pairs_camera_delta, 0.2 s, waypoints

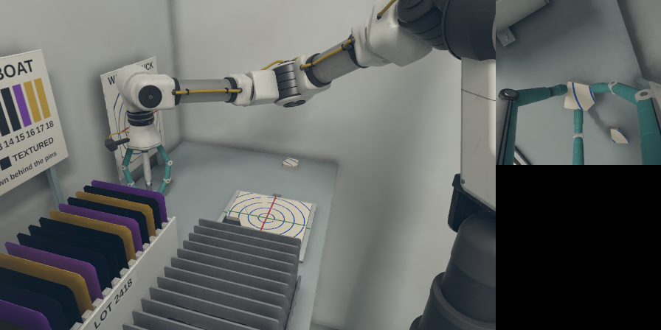R -251 79 909, -2 88 47, -28 -46 84, 40, tips 0 -25 199, 25 14 199, -22 13 199. Base. Camera 1337, 1 -88 -47

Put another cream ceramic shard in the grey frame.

position x=+28 y=+0 z=-13 rotation rx=+0.2 ry=-26.7 rz=-14.7 grip=-15 thumb thumb_x=+0 thumb_y=+13 thumb_z=-3 index index_x=-18 index_y=-10 index_z=-6 middle middle_x=+17 middle_y=-9 middle_z=-6 | base forward=+0 left=+0 turn_left=+0.0
